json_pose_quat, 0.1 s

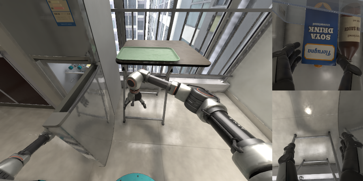R 557 45 482, 0 0 -100, 0 100 0, 126, tips 0 -75 145, 23 74 147, 0 74 147, -23 74 147. L 444 397 318, 16 -89 -42, 98 18 0, 96, tips 0 58 145, 23 -56 147, 0 -56 147, -23 -56 147. Camera 134 6 1011, 75 5 -66, 7 -100 0
{"right": {"position": [0.557, 0.045, 0.482], "rotation": [0.000, 0.000, 1.000, 0.000], "gripper": 0.126, "thumb": [0.000, -0.075, 0.145], "index": [0.023, 0.074, 0.147], "middle": [0.000, 0.074, 0.147], "ring": [-0.023, 0.074, 0.147]}, "left": {"position": [0.444, 0.397, 0.318], "rotation": [0.411, 0.541, 0.648, -0.344], "gripper": 0.096, "thumb": [0.000, 0.058, 0.145], "index": [0.023, -0.056, 0.147], "middle": [0.000, -0.056, 0.147], "ring": [-0.023, -0.056, 0.147]}}

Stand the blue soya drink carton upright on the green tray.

{"left": {"position": [0.445, 0.391, 0.315], "rotation": [0.411, 0.541, 0.648, -0.343], "gripper": 0.097, "thumb": [0.000, 0.059, 0.146]}}
